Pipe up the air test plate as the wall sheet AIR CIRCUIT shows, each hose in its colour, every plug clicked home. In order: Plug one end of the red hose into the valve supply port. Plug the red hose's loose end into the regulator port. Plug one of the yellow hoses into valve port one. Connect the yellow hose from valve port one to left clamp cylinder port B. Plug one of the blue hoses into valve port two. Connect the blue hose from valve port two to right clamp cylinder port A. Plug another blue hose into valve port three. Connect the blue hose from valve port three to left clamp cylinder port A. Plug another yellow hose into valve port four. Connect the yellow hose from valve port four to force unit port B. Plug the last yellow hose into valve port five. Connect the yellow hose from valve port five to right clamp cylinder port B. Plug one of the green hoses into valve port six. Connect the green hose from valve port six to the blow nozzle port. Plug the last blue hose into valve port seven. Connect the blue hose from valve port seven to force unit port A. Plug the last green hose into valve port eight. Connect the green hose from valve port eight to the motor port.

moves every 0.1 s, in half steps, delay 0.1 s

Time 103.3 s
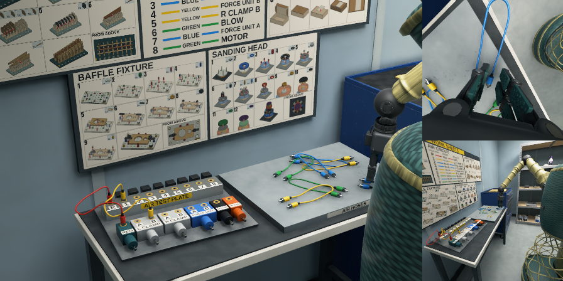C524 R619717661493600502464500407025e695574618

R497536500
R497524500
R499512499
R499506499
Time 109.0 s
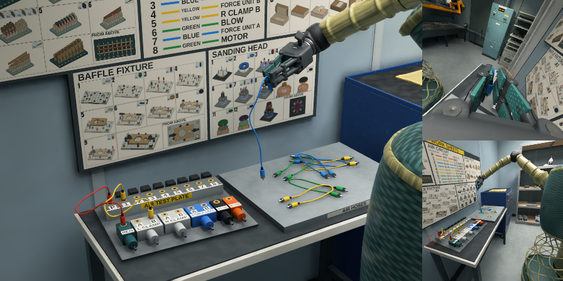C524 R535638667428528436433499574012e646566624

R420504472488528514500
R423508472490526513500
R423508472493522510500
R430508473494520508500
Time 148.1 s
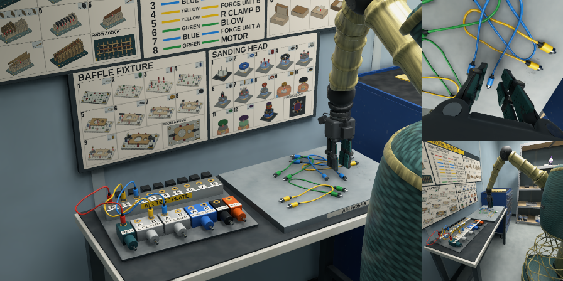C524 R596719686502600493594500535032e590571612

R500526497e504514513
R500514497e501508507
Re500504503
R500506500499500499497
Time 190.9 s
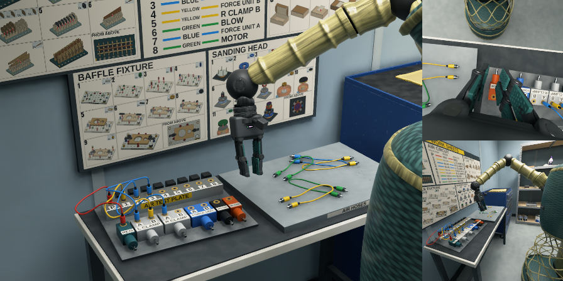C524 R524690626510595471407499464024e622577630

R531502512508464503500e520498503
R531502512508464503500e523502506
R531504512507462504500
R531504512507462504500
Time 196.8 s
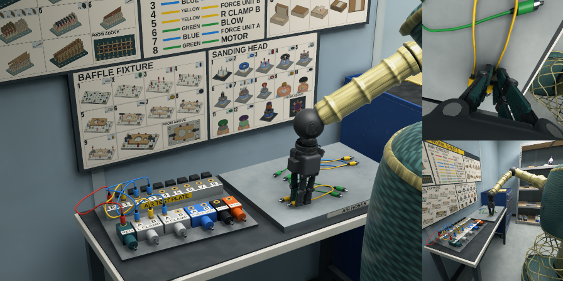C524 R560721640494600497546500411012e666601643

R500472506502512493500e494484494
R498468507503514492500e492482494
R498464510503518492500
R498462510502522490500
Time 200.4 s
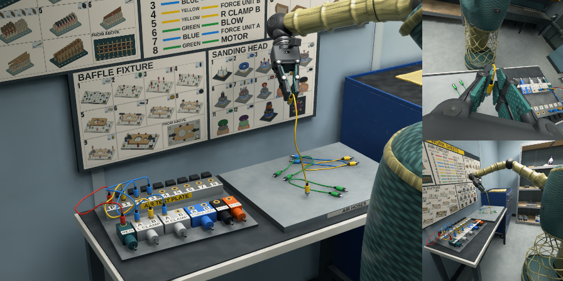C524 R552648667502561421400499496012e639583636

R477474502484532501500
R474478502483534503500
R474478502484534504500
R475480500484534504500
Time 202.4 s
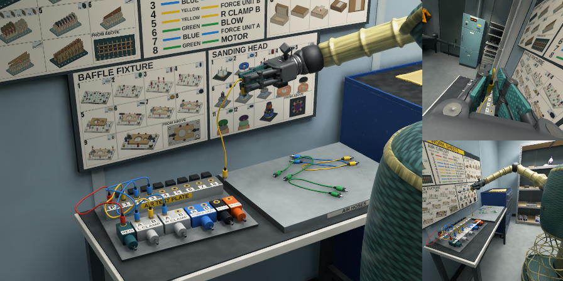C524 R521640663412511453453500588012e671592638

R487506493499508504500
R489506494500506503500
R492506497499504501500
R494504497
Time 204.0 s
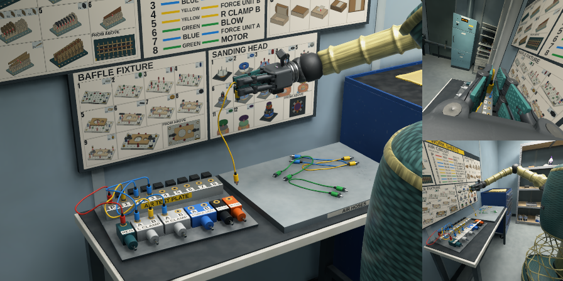C524 R518642662409508459459500591012e672595639

hold
hold
hold
hold
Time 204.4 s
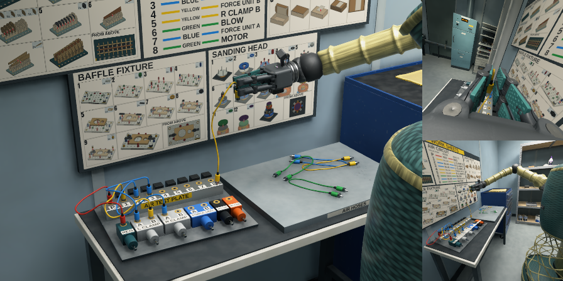C524 R518642662409508459459500591012e672595639

hold
hold
hold
hold
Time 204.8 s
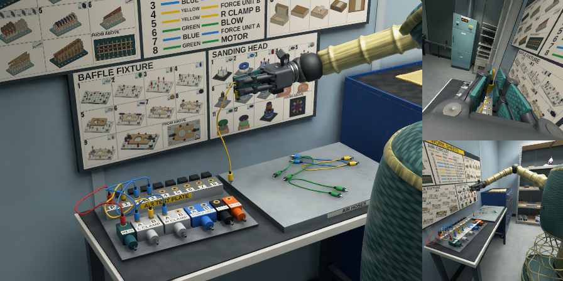C524 R518642662409508459459500591012e672595639

hold
R499504496
R499512496
R494526497
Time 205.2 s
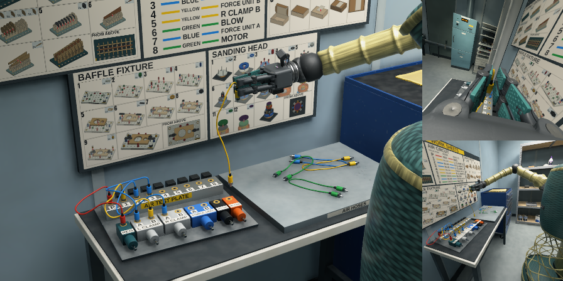C524 R517643662409508459459500591012e672595639

R490538498
R480550500
R470556495
R461556485
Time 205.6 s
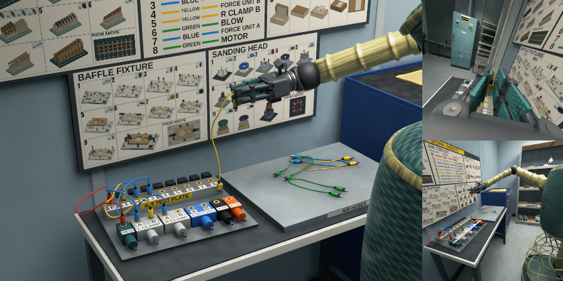C524 R514652661409508458458500591012e667601643

R451552475
R441546465
R433542459
R426542455
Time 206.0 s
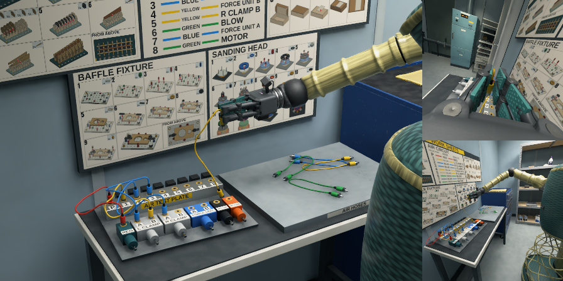C524 R503663656409508458458500591012e656607646

R422542456
R417546457
R416550462
R419552467
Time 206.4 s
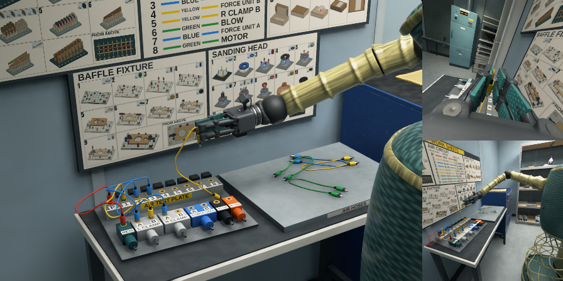C524 R486673646410508458458500591012e640614649

R420554474
R428558489
R438564504
R453566523
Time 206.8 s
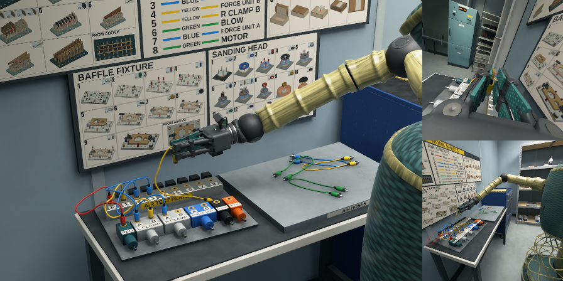C524 R469685642410508458458500591012e623625649

R464564535
R474560539
R484554538
R491544531
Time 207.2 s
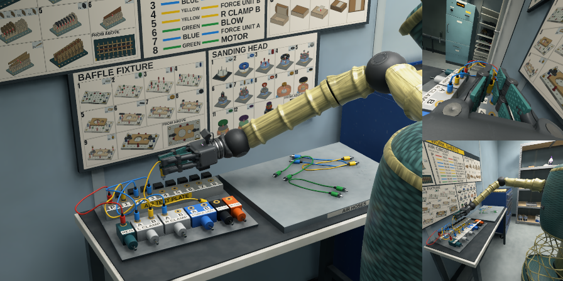C524 R462699650410508458458500591012e613634649

R495530521
R497518511
R498510507
R500506503
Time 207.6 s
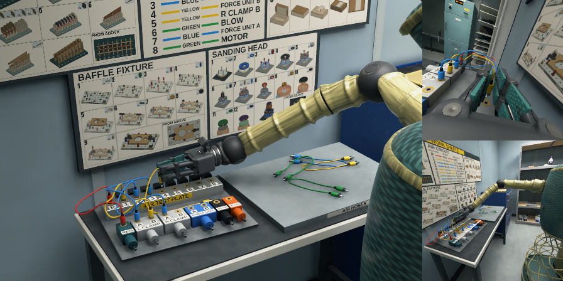C524 R460705654409508459459500591012e611638648

R500502500
hold
hold
hold
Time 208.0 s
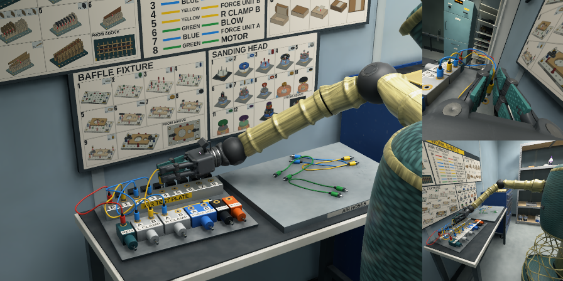C524 R460706654409508459459500591012e611638648

hold
hold
hold
hold
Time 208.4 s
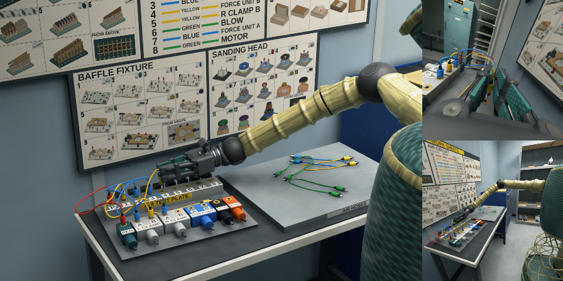C524 R460706654409508459459500591012e611638648

hold
hold
hold
hold
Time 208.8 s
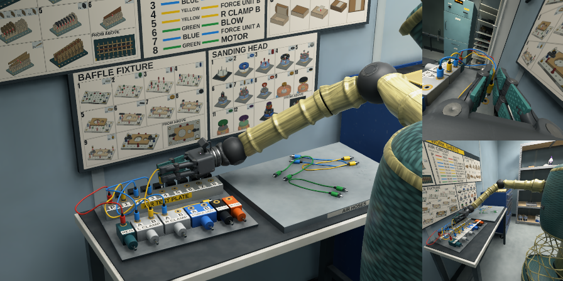C524 R461706654409508459459500591012e611638648

hold
hold
hold
R499508499
R497516500
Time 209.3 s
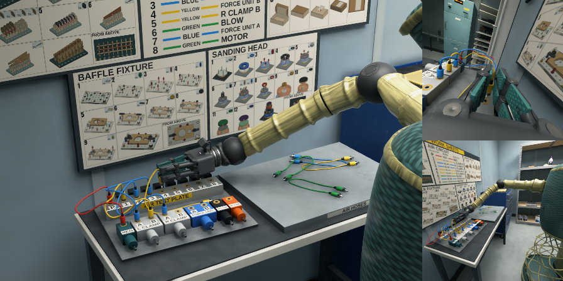C524 R460706654409509459459500591012e611639648

R497518500
R500514500
R504510501
R508512503
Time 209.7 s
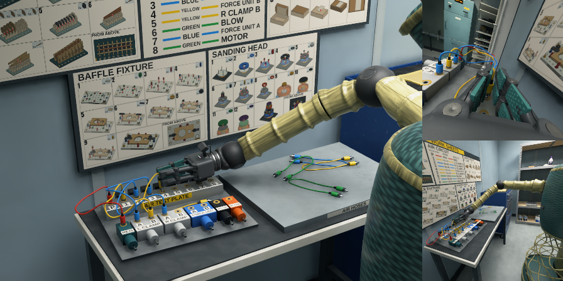C524 R460709654409508459459500591012e610641648

R508516503
R506522503
R504524501502500493500
R504526501504500490500
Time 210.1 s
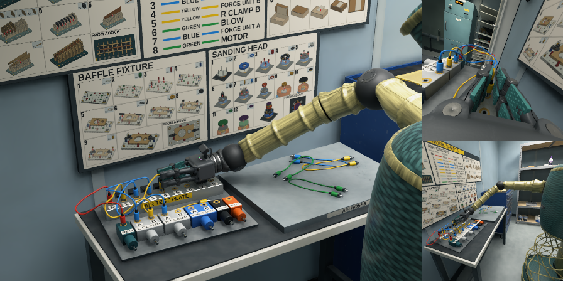C524 R460711654409507459458500591012e610643648

R503524500504500490500
R503518500
R501506501
R500498500
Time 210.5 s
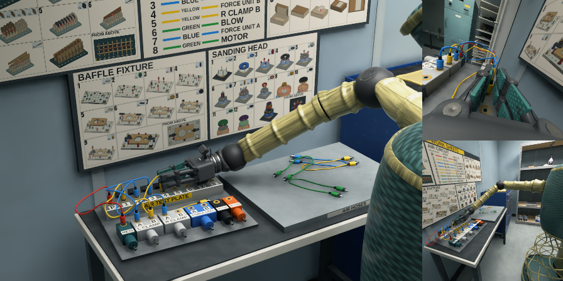C524 R460712654409510459458499591012e609642648

R500494500
hold
hold
R503496500
R503500500500500500512
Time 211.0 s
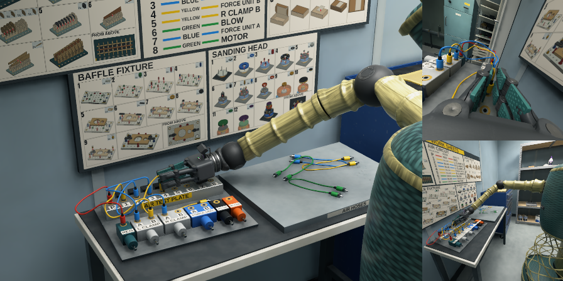C524 R460712654410512459458500591012e609640648

hold
hold
hold
hold
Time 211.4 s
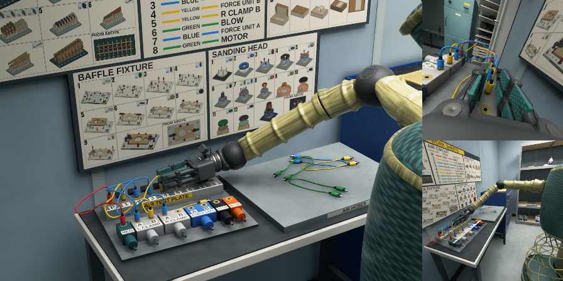C524 R461712654410511459458500591025e609640648

R504498501
R513496507
R528492512
R542486518
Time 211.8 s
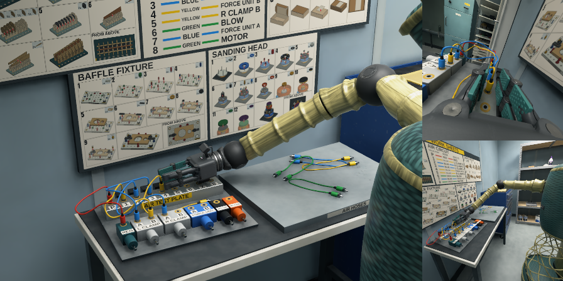C524 R464711656410512459459500591025e612639649

R552474522500500497500
R556464524
R551456518503500494500
R541462511507500487500
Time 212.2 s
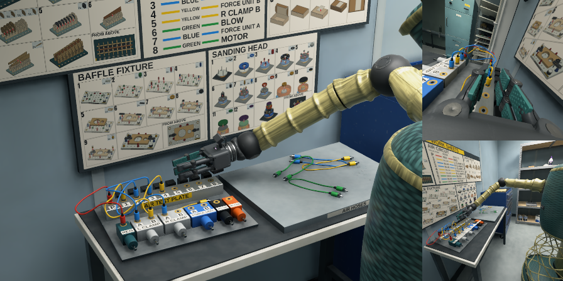C524 R475704661410514460459500591025e622631650

R524468499509498480500
R514478489510498476497
R507488485512500472500
R503494483513500468500
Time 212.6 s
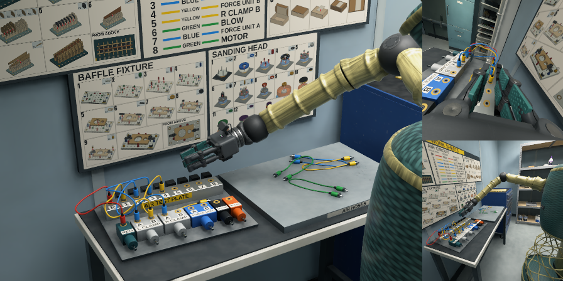C524 R480699660413532461459500591022e623614647

R502496482515500466500
R502498482515500466500
R503498483516498468500
R503500483516498468500
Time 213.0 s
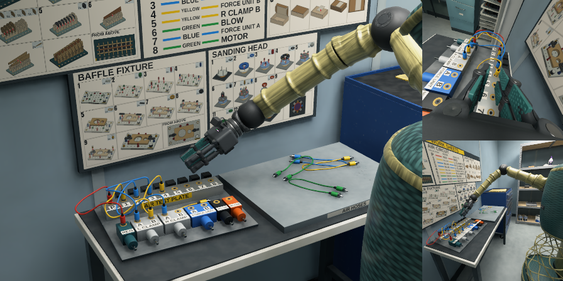C524 R481699656424555466459500591022e612595637

R503502483515500466500
R502504482513500468500
R502508484515500466500
R503512486515500466500
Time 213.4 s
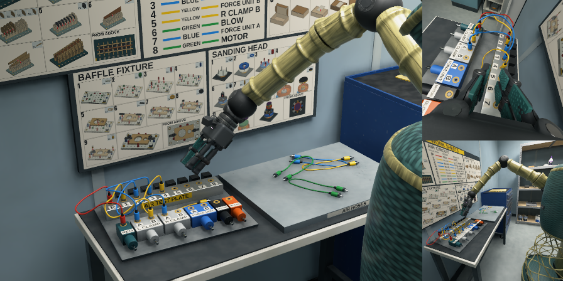C524 R482700653439574473459500591022e595579622

R502512484515500466500
R502512484513500468500
R503514486513500468500
R503514486515500466500
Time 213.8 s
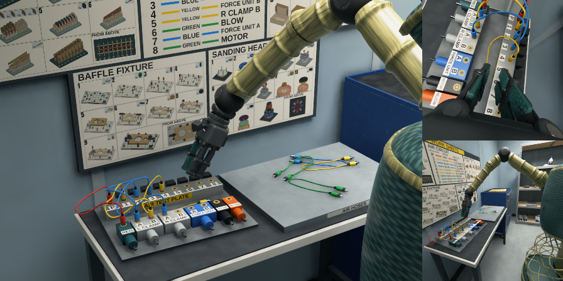C524 R483702650458589481460500591022e577572604

R502514484516498468500
R502514484515498469500
R503514486513500468500
R503516486513500468500e431520428
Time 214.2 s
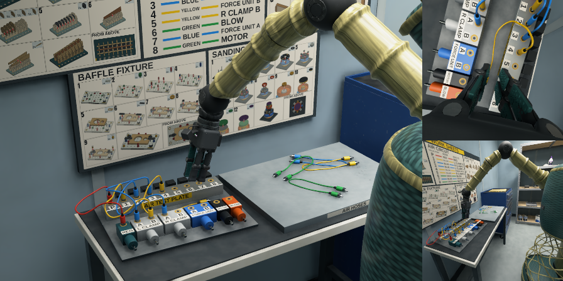C524 R484705648480598491459500591022e559573585

R500520486512500472500e451522455
R502526487510500476500e465524472
R502528493507500485500e476522487
R500526494504500490500e485518495
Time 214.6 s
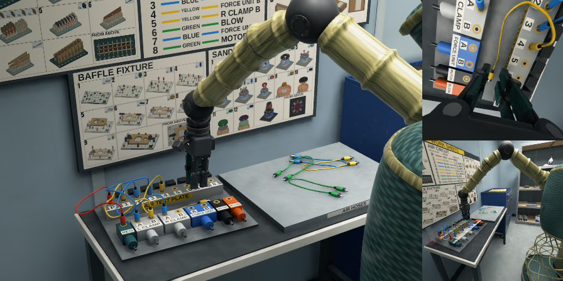C524 R484710646497600499459500591022e551578579

R500520497503500494500e494512506
R500516497e501508513
R501508499
hold
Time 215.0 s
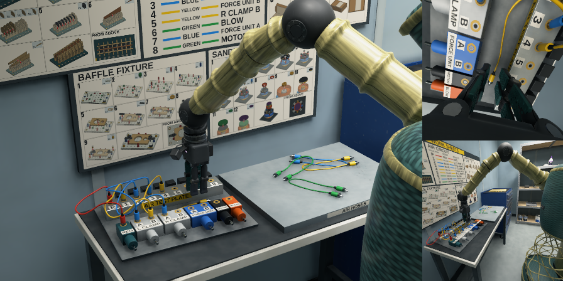C524 R484713645500600500459500591022e550579581

hold
hold
R497506500501496496500
R494512500504492490500e486518497
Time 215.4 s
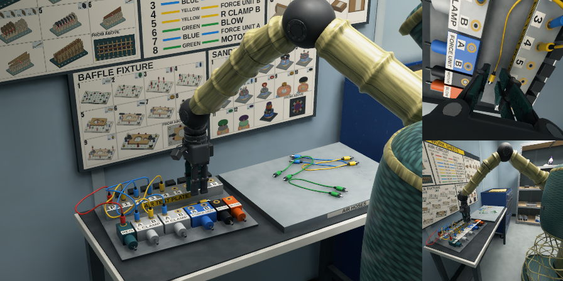C524 R484714645501600500458500591022e550580580

R494524500504492490500e491522508
R496530501504496493500e497522520
R501532501e500520523
R501528501501498499500e504516521
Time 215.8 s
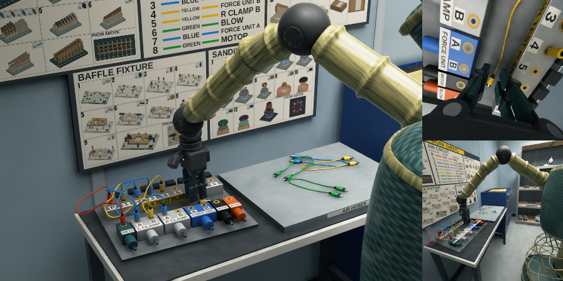C524 R483720646506600503455500589022e549585583

R500528500e504516521
R500526500e502516520
R501520501e505510517
R503512500e507506516
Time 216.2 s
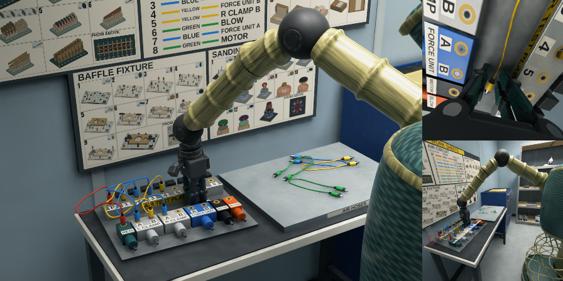C524 R484725646507600503454500589022e549588588

R500506500
hold
hold
R500504500500500500490
R500504500500500500490
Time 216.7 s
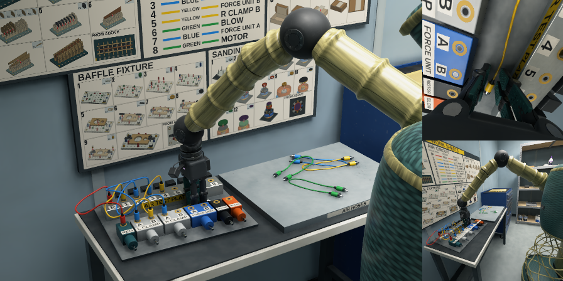C524 R484725646506600503454500589021e550588589

R500504500500500500490
R500502497500500500486
hold
hold
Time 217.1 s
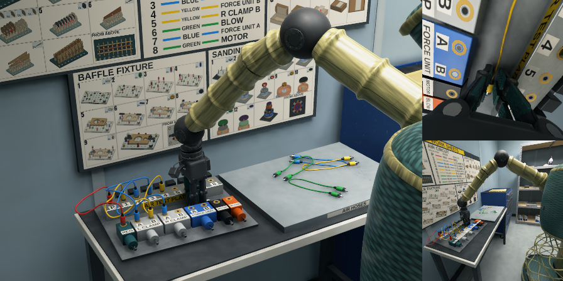C524 R484726646506600504454499589012e550588589

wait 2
R500496500
R500490500
R500478497500502500500
R500468497500504503500
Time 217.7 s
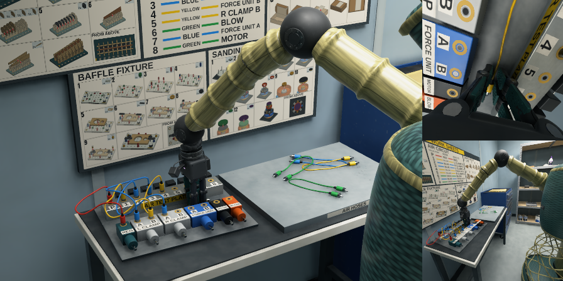C524 R484724646506600503454500589012e551586588

R500462497501506507500
R501460496503508511500
R503462494505512517500
R502464493507516521500
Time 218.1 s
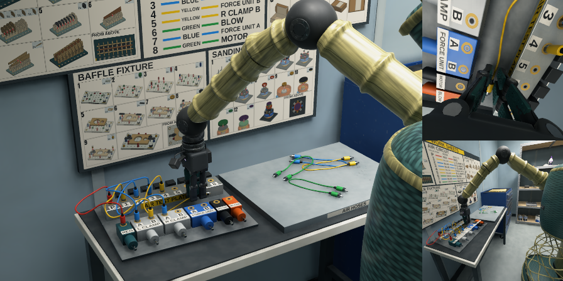C524 R484716645499600505459495591012e555578586

R503470492507520524500
R503476492508522526500
R504478490509522527500
R504478487508522528500
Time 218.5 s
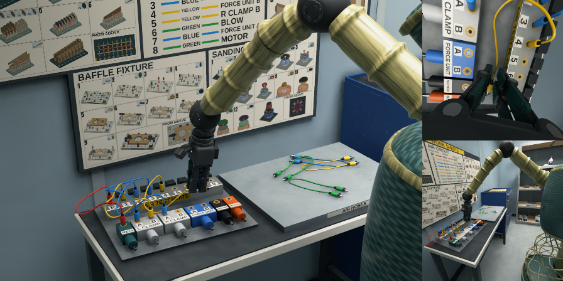C524 R484710643482598512476484596012e561568582

R504480487508524528500
R506484486507524527500
R506488483508524526500
R507490482507524524500
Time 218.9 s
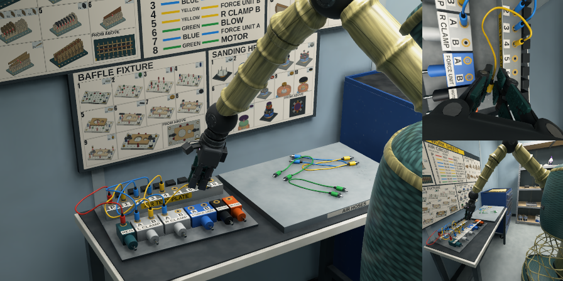C524 R485706640465591522497475597012e566561580

R509492480507524524500
R509494480508524526500
R509494478508524526500
R509492478507524524500e504490490
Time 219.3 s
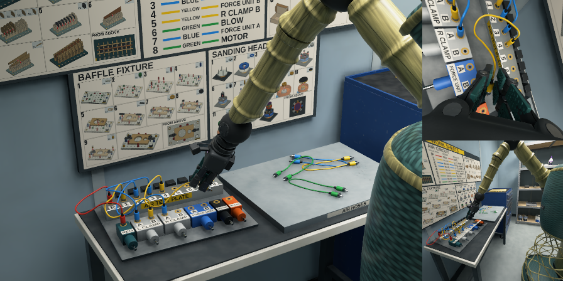C524 R487705636454582535520472594012e569558579

R510492479508526526500
R510494479508524526500
R510496479507522527500e512504524
R509494478508520528500e520512544
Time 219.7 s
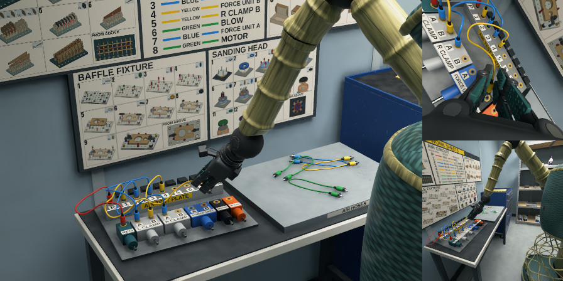C524 R489703631447570548542473586012e570557579

R510494479511518528500e516518546
R510494479514514529500e504522535
R509492475515512530500e495528532
R510494473516510531500e498538547
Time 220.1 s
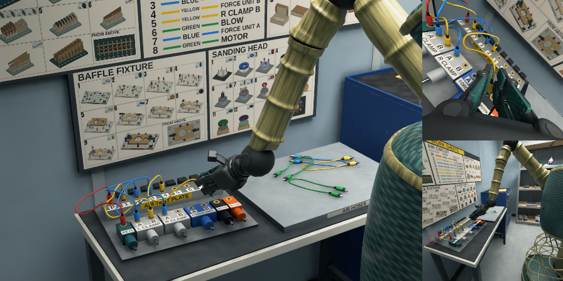C524 R492702627440553560558477578012e572561587

R512498478516508531500e499552562
R510504479515508530500e490560556
R510508479514510531500e488570559
R509512480512510533500e490584571
